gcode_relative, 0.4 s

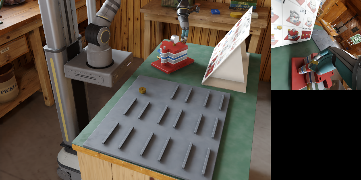R 463 173 121, 0 0 -100, 29 -96 0, 9, tips 20 29 103, 18 49 105, 2 52 105. Base. Camera 728 -1112 657, -32 77 -55, 92 38 -1

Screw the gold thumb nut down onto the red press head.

G91 G1 X0.0 Y0.0 Z0.0 A0.0 B0.0 C0.0 S0.0
M100 (thumb) -1.0 -0.2 -0.9
